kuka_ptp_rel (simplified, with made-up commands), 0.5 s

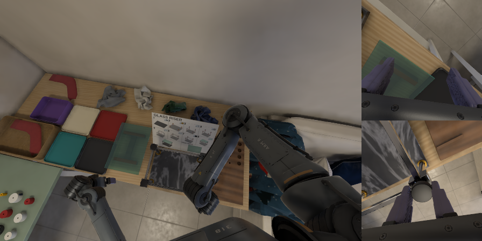R joints 61 8 -127 126 -74 -47 75, 107 -86 242, 0 0 -100, -69 -72 0, 36. L joints -14 -5 23 108 19 -93 -43, 304 395 204, 0 0 -100, 0 100 0, 94. Torso joints 679. Base. Head -17 68. Camera 215 -17 1028, 37 -11 -92, -30 -96 0

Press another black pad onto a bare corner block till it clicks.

R: PTP_REL {A1 -0.94, A2 0.17, A3 -0.45, A4 -1.78, A5 1.75, A6 -0.59, A7 -2.36}
R: GRIP(25.6)
